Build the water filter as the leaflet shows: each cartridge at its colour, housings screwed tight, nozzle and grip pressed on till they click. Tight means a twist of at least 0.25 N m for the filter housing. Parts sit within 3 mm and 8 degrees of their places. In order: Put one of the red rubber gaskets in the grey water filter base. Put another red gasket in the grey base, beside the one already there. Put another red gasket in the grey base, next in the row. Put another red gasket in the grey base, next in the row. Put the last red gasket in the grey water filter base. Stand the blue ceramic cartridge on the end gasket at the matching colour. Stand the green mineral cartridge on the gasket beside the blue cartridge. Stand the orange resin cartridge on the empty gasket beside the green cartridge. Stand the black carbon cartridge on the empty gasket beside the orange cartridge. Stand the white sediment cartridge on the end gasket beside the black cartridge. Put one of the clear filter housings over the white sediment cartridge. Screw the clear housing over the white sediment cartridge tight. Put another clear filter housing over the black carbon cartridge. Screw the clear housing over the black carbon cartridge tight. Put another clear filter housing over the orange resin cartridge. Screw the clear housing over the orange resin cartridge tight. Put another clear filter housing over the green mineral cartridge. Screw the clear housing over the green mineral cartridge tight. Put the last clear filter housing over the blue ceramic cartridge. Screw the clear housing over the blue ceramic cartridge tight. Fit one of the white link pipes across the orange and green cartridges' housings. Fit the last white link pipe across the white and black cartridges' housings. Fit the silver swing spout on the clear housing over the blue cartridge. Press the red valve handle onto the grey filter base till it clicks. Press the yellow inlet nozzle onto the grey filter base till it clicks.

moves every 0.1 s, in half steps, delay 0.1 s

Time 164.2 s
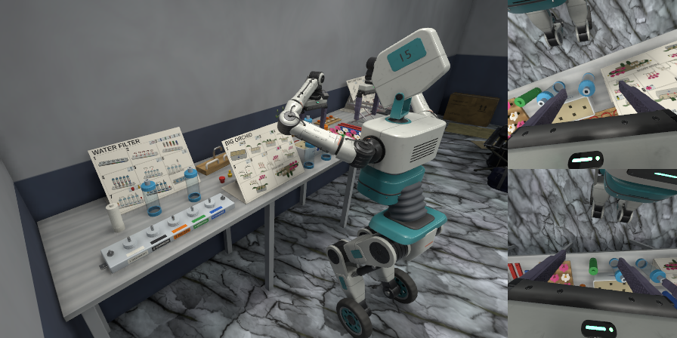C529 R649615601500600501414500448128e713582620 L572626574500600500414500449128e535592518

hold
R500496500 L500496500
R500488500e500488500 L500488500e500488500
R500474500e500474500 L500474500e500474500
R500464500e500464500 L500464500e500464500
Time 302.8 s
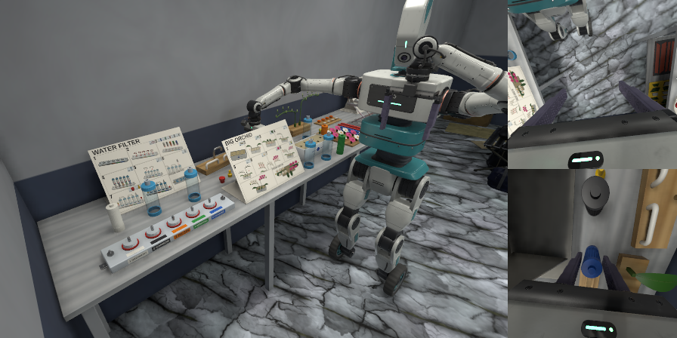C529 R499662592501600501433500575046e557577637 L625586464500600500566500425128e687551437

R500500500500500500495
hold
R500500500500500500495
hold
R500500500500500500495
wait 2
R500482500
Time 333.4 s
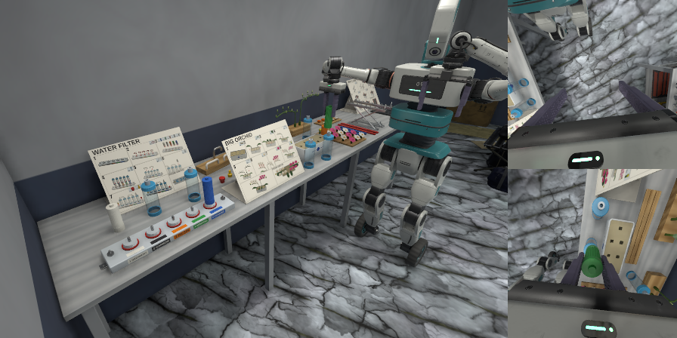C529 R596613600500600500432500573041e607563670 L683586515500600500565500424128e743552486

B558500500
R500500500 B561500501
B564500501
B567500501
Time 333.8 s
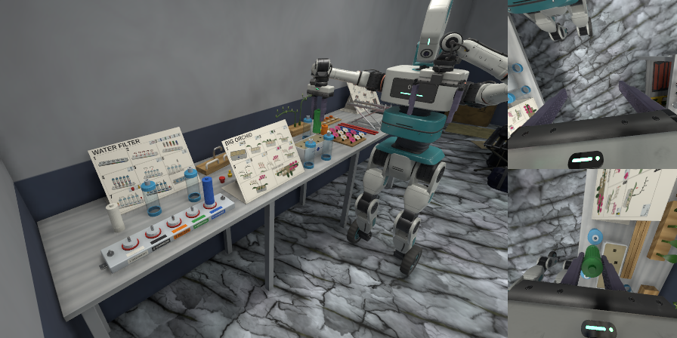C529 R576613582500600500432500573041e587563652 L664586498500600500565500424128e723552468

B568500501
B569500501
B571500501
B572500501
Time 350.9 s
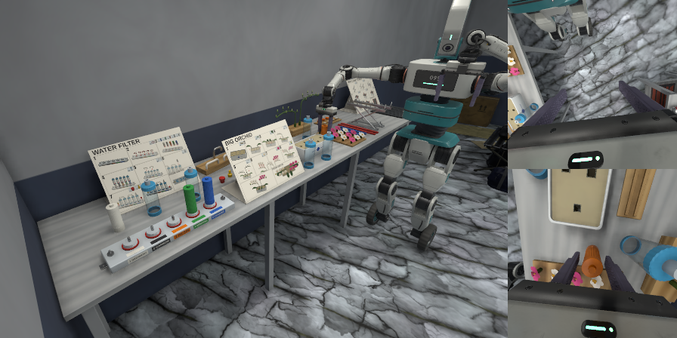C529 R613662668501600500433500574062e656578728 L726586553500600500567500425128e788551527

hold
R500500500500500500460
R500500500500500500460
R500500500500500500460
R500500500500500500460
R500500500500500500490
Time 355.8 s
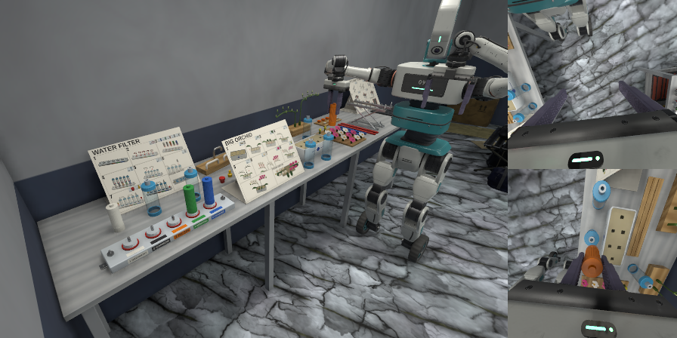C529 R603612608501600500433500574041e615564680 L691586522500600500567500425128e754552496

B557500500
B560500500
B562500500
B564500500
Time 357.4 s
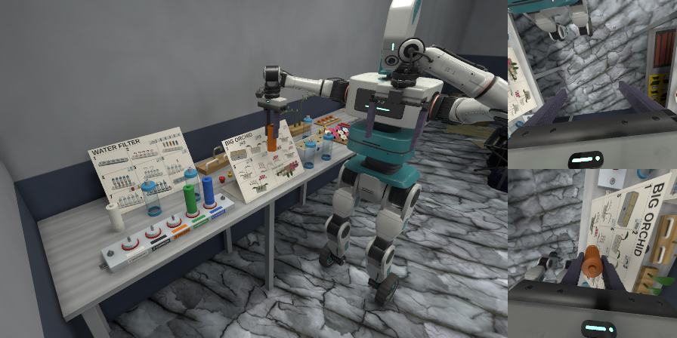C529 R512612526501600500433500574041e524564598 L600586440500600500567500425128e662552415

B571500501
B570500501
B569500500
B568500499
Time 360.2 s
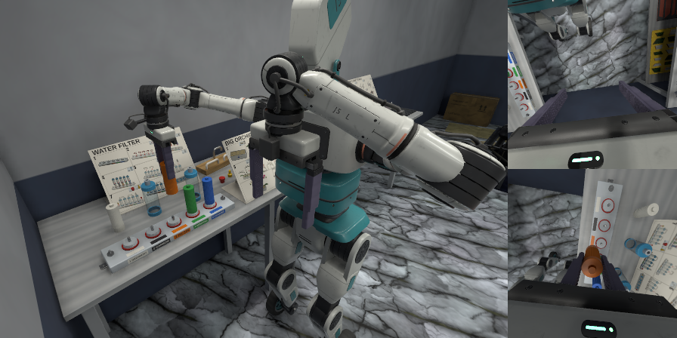C529 R425612447501600500433500574041e437564520 L513586362500600500567500425128e575552336

R477510527
R472522534
R472536534
R479558525
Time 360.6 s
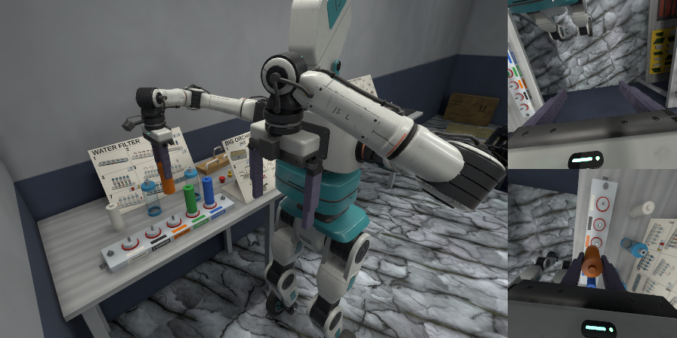C529 R419617454501600500433501574041e438567525 L513586362500600500567500425128e575552336

R488576516
R495578507
R498572502
R502562500
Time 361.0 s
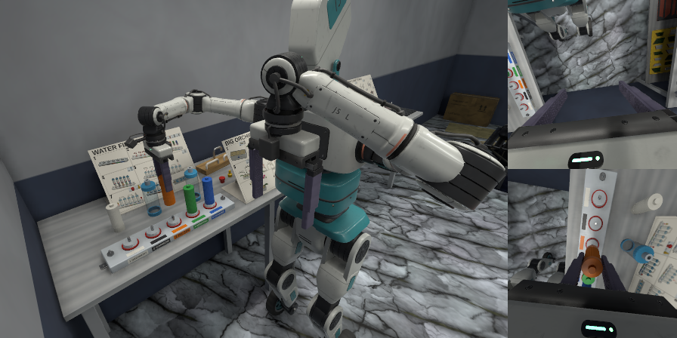C529 R417634456501600501433500574041e439572528 L513586362500600500567500425128e575552336

R502550500
R500536500
R500526500
R500514500
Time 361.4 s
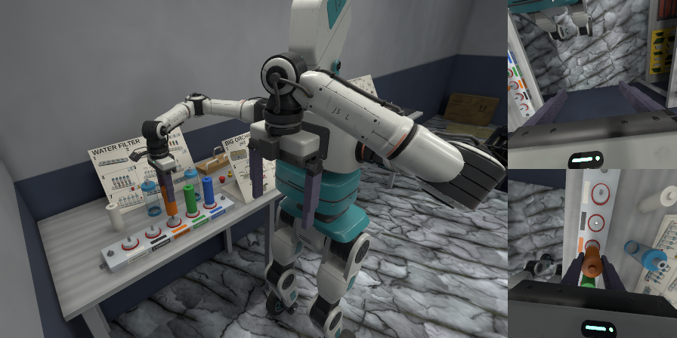C529 R417643456501600500433500574041e439575529 L513586362500600500567500425128e575552336

hold
hold
hold
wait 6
R500504498
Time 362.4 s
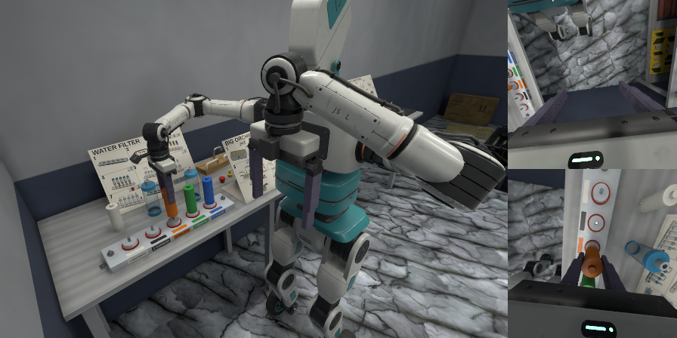C529 R417644456501600500433500574041e439575529 L513586362500600500567500425128e575552336

R498510498
R498512498
R500510500
R500510500
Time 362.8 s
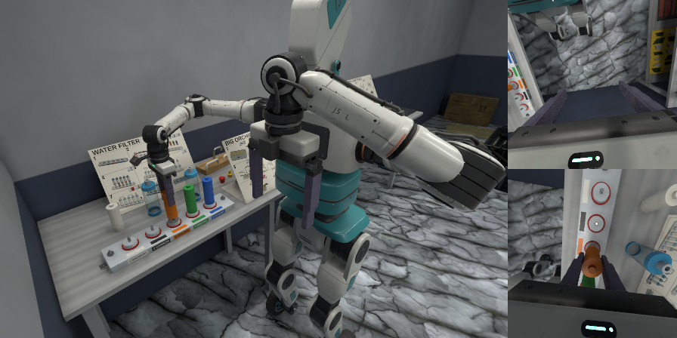C529 R417646456501600500433500574041e439575528 L513586362500600500567500425128e575552336

R500512500
R500512500
R500512500
R500510500e498496498
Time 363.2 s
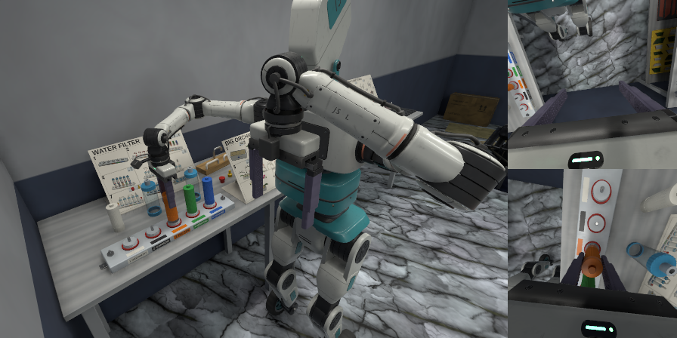C529 R417649456501600500433500574041e439576528 L513586362500600500567500425128e575552336

R500510500
R498510500
R500512502
hold
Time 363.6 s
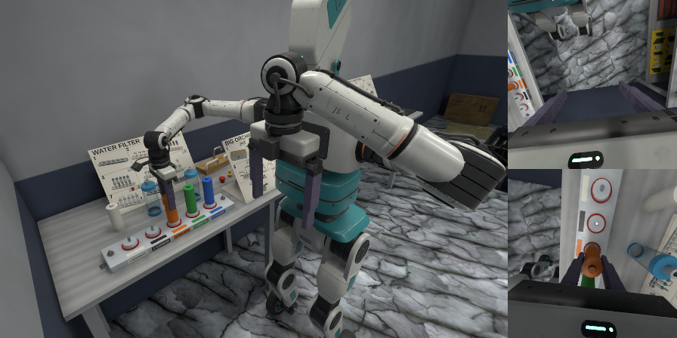C529 R417651456500600500433500574041e439576528 L513586362500600500567500425128e575551336

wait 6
R500508500500500500521
hold
hold
hold
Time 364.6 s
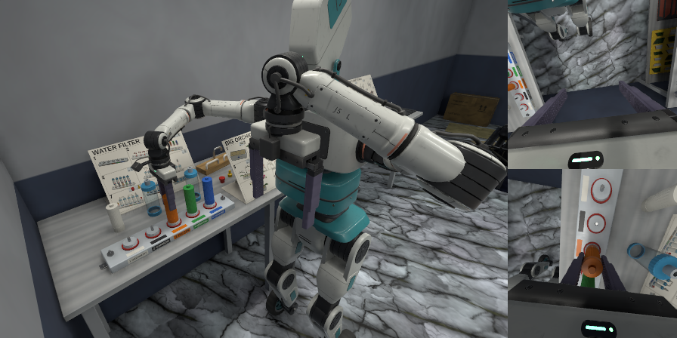C529 R417652456501600500433500574062e439576528 L513586362500600500567500425128e575551336

hold
hold
hold
hold
R500482500
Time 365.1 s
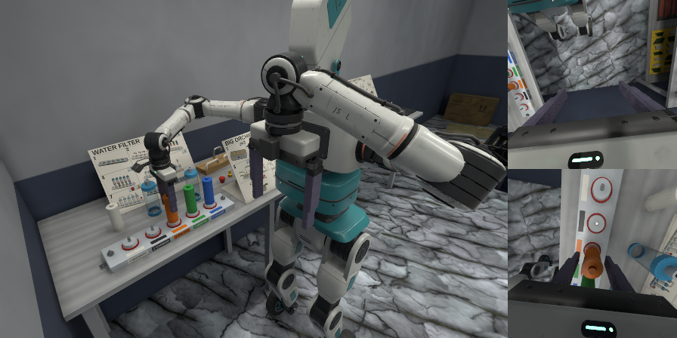C529 R417652456500600500433500574062e439576528 L513586362500600500567500425128e575551336

R500462500
R502448500
R502438500
R500428500
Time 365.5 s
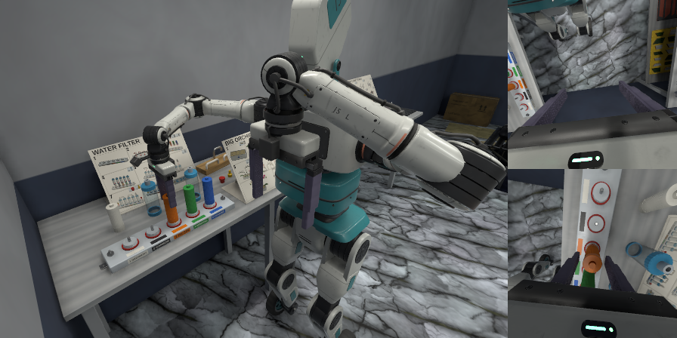C529 R417643456500600500433500574062e439574528 L513586362500600500567500425128e575551336

R495424505
R481436523
R465454543
R455474556
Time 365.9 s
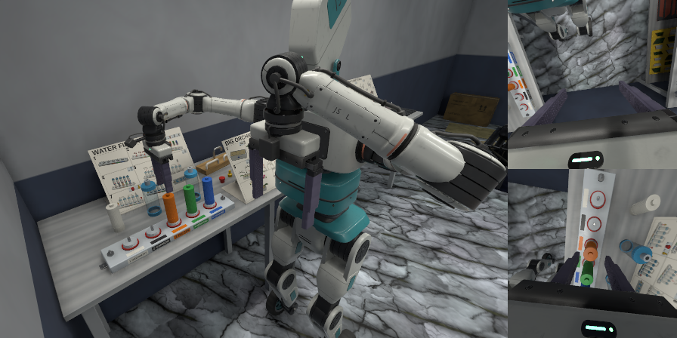C529 R414628459500600500433500574062e440571531 L513586362500600500567500425128e575551336

R448490565
R446496567
R448496567
R450494565
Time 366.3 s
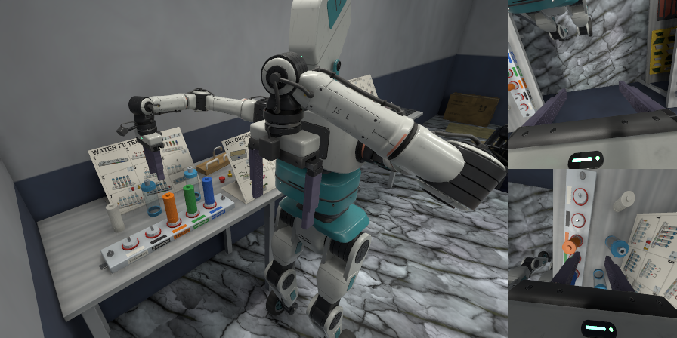C529 R403625473501600500432501574062e443572537 L513586362500600500567500425128e575551336

R451496562
R457498556
R461498547
R468496536
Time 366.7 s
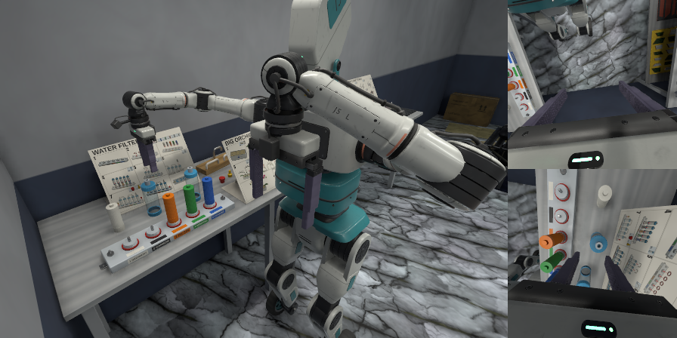C529 R393624486501600500433501574062e445572539 L513586362500600500567500425128e575551336

R477498527e500492498
R488498516
hold
hold
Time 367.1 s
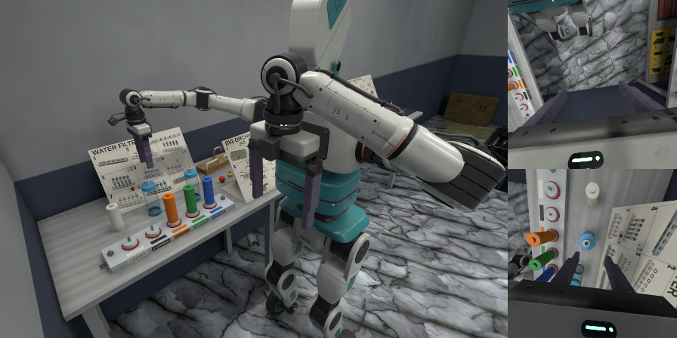C529 R389624491501600500433501574062e445571540 L513586362500600500567500425128e575552336

hold
B498500500
B492500500
B483500500
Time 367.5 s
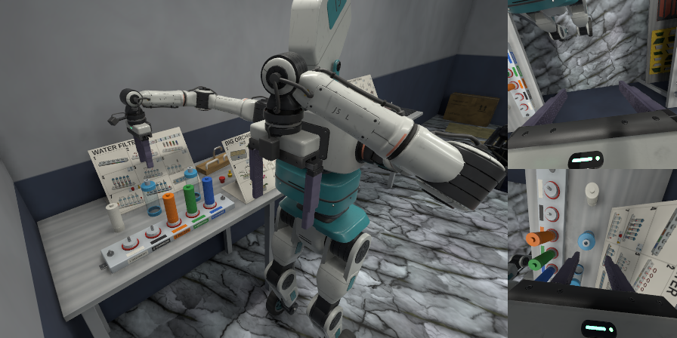C529 R389624492501600500433500574062e446571541 L513586362500600500567500425128e576552337

B474500500
B466500500
B459500500
B453500500
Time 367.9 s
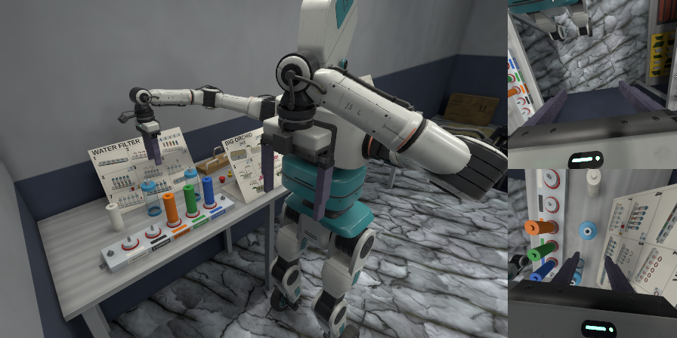C529 R398624500501600500433500574062e457571550 L523586371500600500567500425128e587552347

B447500500
B441500500
B437500501
B435500501
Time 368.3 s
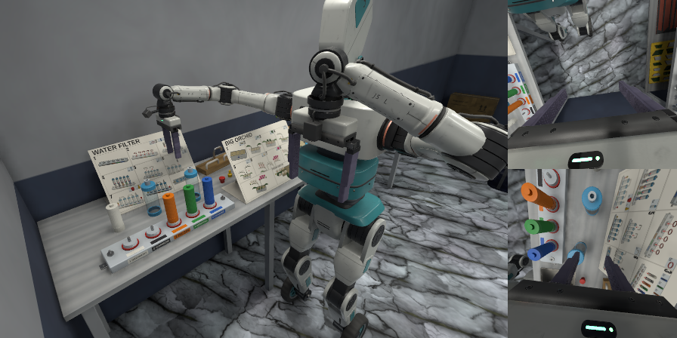C529 R417624517501600500433500574062e476571567 L541586387500600500567500425128e606552364

R500500500 B433500500
B432500500
B432500500
B434500500
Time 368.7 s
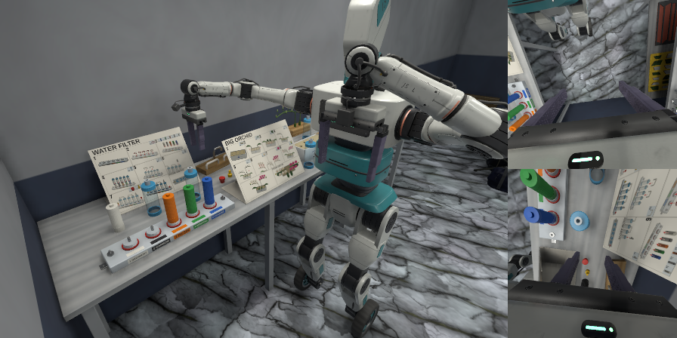C529 R439624537500600500432500574062e498571588 L564586408500600500567500426128e629552384

B437500500
B440500500
B444500500
B450500501
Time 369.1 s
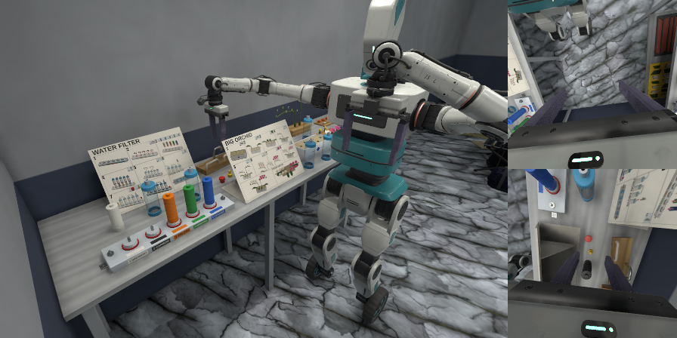C529 R460624555500600500432500574062e519571606 L585586426500600500567500426128e649552402

B457500501
B464500500
B472500500
B480500500
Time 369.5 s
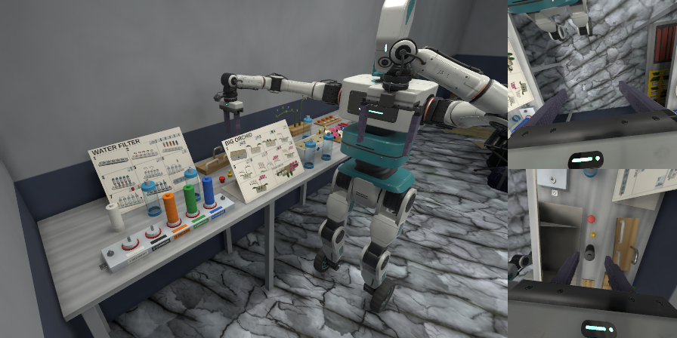C529 R474624568500600500432500574062e531571617 L598586439500600500567500426128e662552414

B488500500
hold
hold
R504520500 B500500500
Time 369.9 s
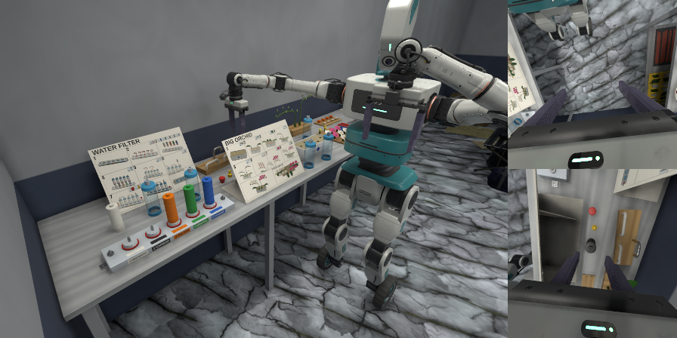C529 R477624570500600500432500574062e533571619 L602586441500600500567500426128e664552416

R510538503
R513554504500502500500
R510566503
R508576501
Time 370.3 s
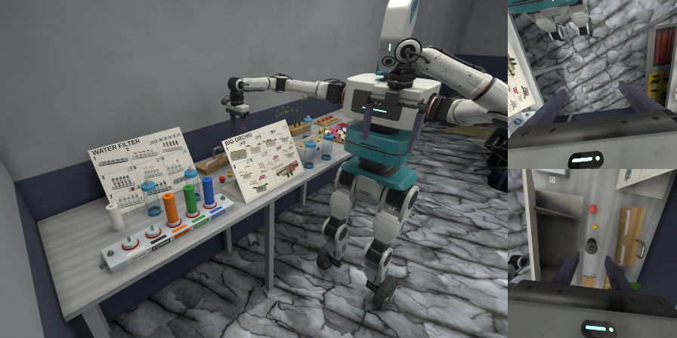C529 R479633571500600500433500574062e535574622 L602586441500600500567500426128e664552416

R504580501
R502578500
R502574498
R500564498500500500500
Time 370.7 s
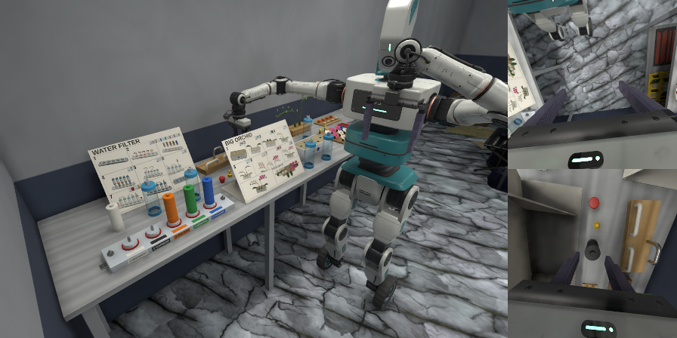C529 R480651571501600501433500574062e535576622 L602586441500600500567500426128e664552416

R500552502
R500540502
R498528500
R498514500
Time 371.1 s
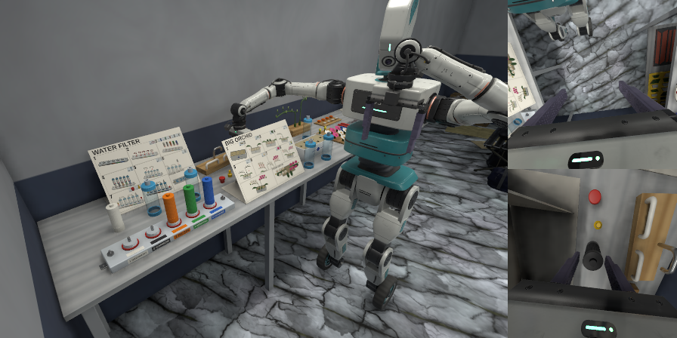C529 R480662571501600501433500574062e534578621 L602586441500600500567500426128e664552416

R500504500
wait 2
R500500500500500500460
R500500500500500500460
R500500500500500500460
hold
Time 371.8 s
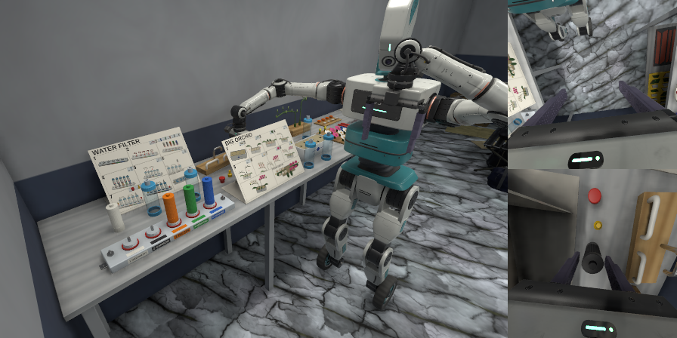C529 R480663571501600501433500574062e534578621 L602586441500600500567500426128e664552416

hold
R500500500500500500460
R500500500500500500490
R500500500500500500490
R500500500500500500490
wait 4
R500482500
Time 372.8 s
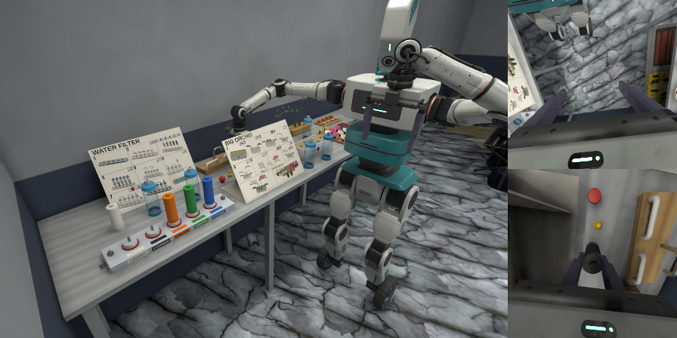C529 R480663571501600501433500574041e534578621 L602586441500600500567500426128e664552416

R500464500
R500448500
R500440500
R500430500
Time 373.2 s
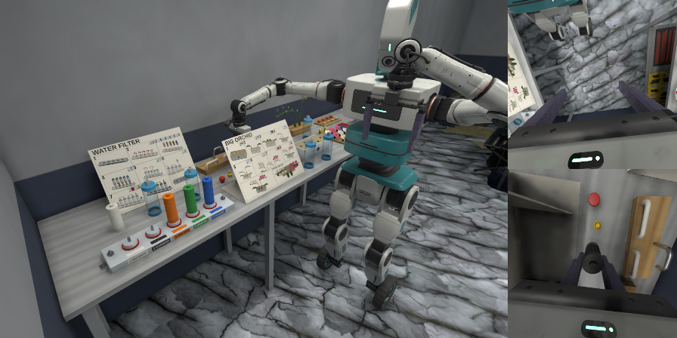C529 R480652571500600500433500574041e535577622 L602586441500600500567500426128e664552416

R500422498
R500418498
R498418496
R497418494e492480487
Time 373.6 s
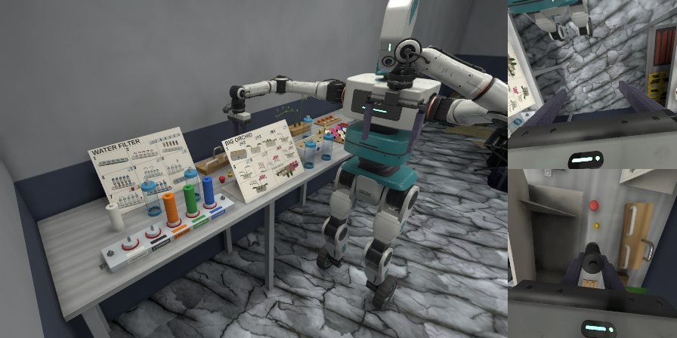C529 R479634571500600500433500574041e535574622 L602586441500600500567500426128e664552416

R495422495e492478485
R496430497
R496440497
R494448497
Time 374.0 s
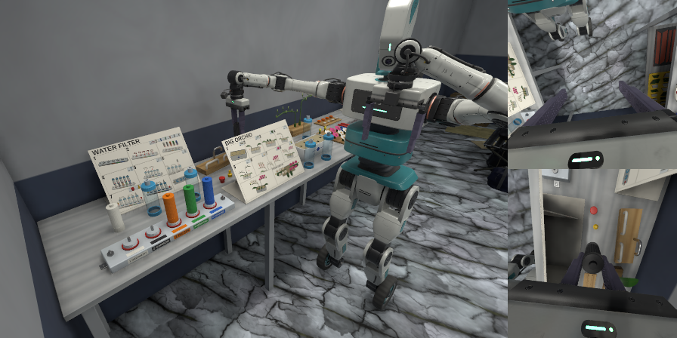C529 R478618570501600500433500574041e533570619 L602586441500600500567500426128e664551416

R496460497
R498476498
hold
hold
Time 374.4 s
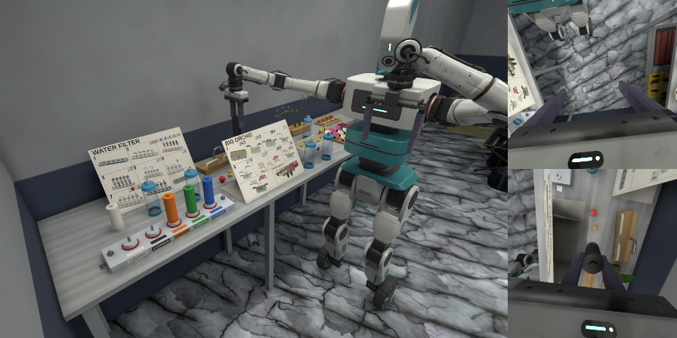C529 R478613569501600501433500574041e532569617 L602586441500600500567500426128e664551416

hold
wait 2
B504500500
B511500500
B519500500
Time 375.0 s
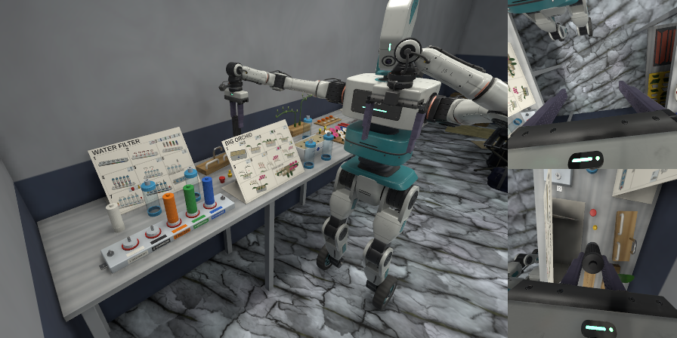C529 R477613569500600500433500574041e530569615 L601586441500600500567500426128e662551414

B527500500
B534500500
B541500500
B547500500
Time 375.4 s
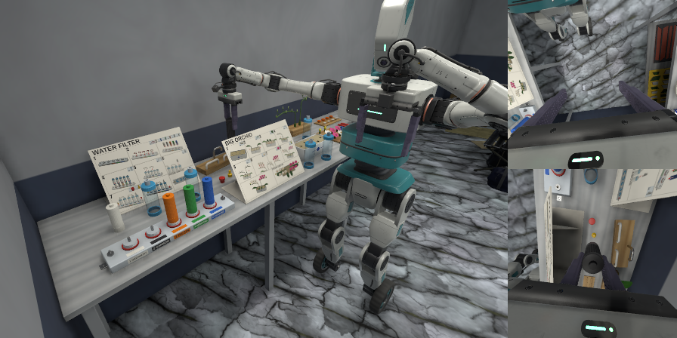C529 R467613560501600500433500574041e520569606 L591586432500600500567500426128e652551405

B552500500
B557500500
B561500500
B564500500
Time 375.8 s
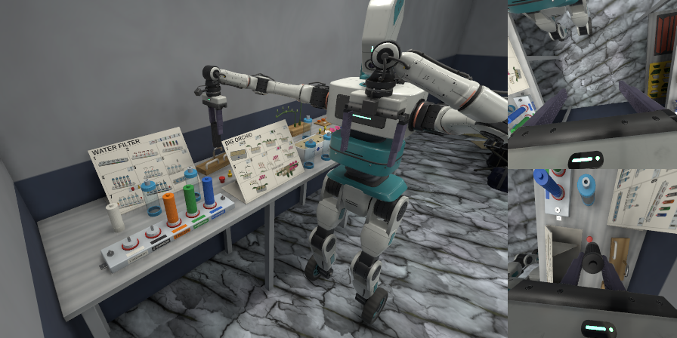C529 R449613544501600501433500574041e501569589 L573586416500600500567500426128e633551388

B567500500
B569500500
B569500500
B569500500
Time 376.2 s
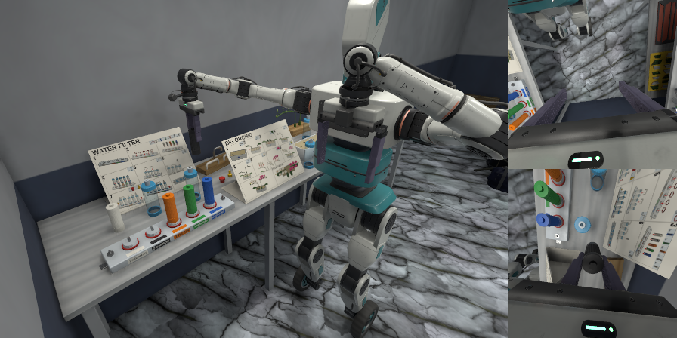C529 R427613523501600501433500574041e478569568 L551586395500600500567500426128e610551367

B568500500
B566500500
B563500500
B560500500
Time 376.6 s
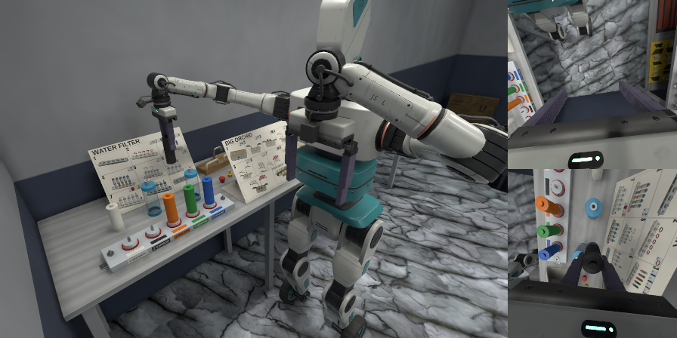C529 R404613503501600501433500574041e456569548 L528586375500600500567500426128e588551347

B555500499
B550500499
B544500500
B538500501
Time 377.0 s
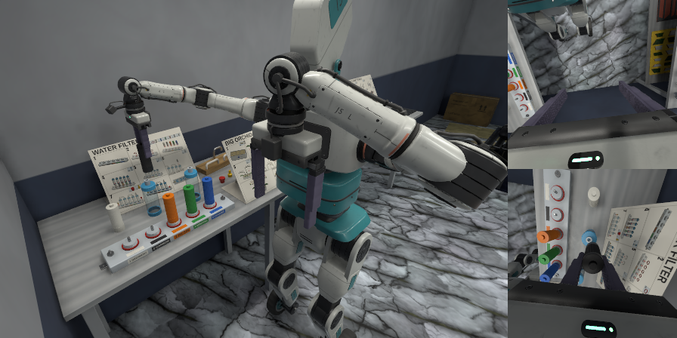C529 R387613487501600501433500574041e439569533 L510586359500600500567500426128e571551332

B531500500
B524500500
B516500500
B508500500
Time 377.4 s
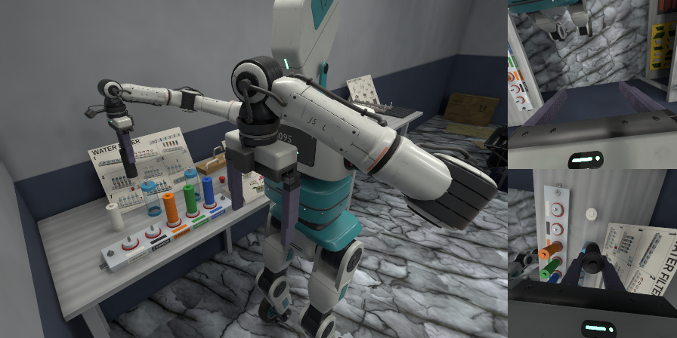C529 R377613478501600501433500574041e431569525 L501586350500600500567500426128e563551324

hold
hold
hold
hold
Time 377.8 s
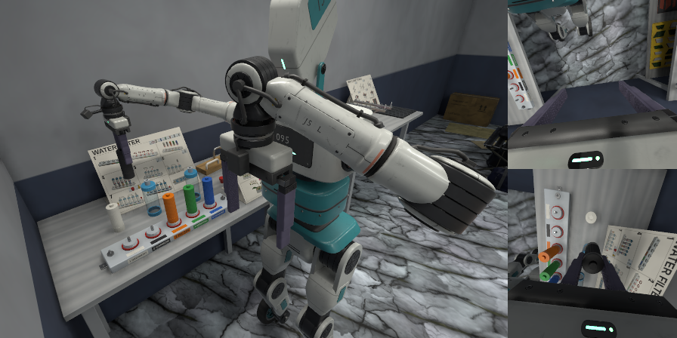C529 R377613478501600501433500574041e431569525 L500586350500600500567500426128e563551324

hold
hold
hold
hold
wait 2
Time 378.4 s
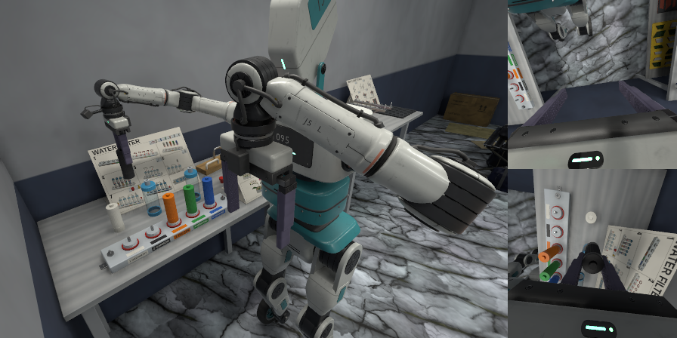C529 R376613478501600501433500574041e431569525 L500586350500600500567500426128e563551324

R512500486
R524502469
R533502458
R538502449
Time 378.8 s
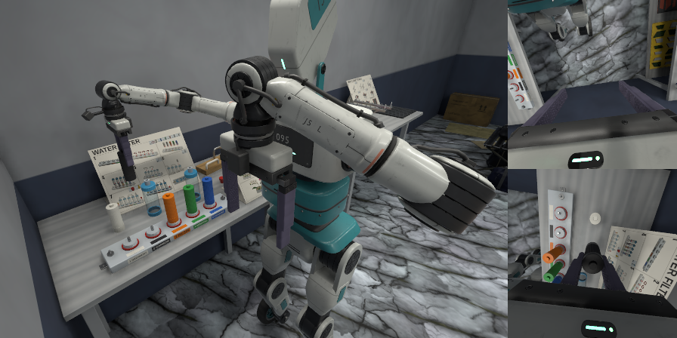C529 R381613472500600501433500574041e430569525 L500586350500600500567500426128e563551324

R545504440
R550504435
R552504433
R554508431
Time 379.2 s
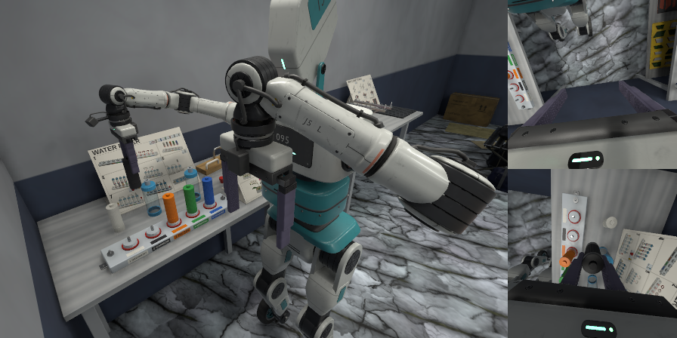C529 R392614458500600501433499574041e428569521 L500586350500600500567500426128e562551324

R550520433
R545532440e489498475
R535554455
R523570471
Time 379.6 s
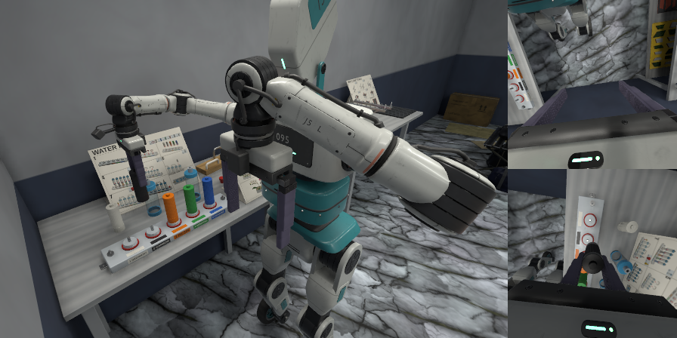C529 R402622445500600501433499574041e426569515 L500586350500600500567500426128e563551324

R510576487
R501572496
R500562502
R500552502
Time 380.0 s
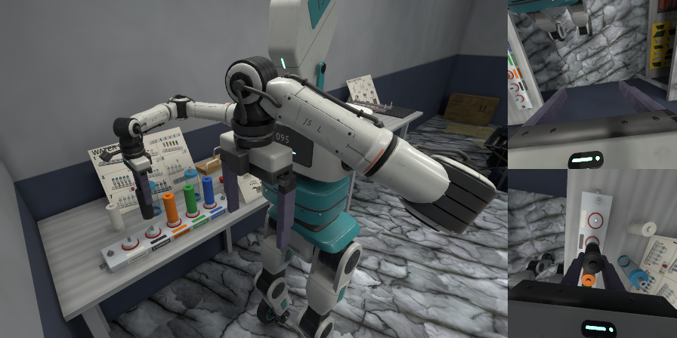C529 R403638443501600501433500574041e426574515 L500586350500600500567500426128e563551324

R500538500
R500526498
R502512498
R500502500
